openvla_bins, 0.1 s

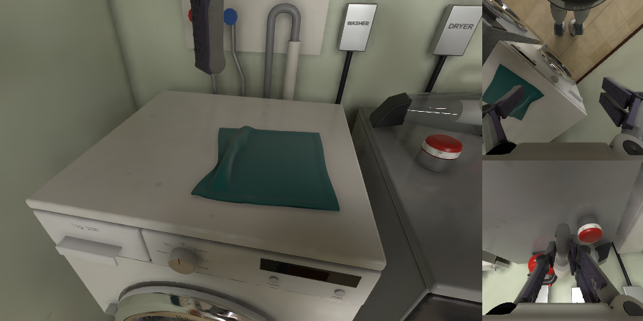R 437 -42 385, 27 37 89, -88 -28 38, 21. L -75 -36 129, 0 81 59, -84 32 -44, 120. Camera 1168, 0 -81 -59

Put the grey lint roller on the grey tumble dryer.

139 136 132 128 135 134 25 128 128 128 128 128 128 255
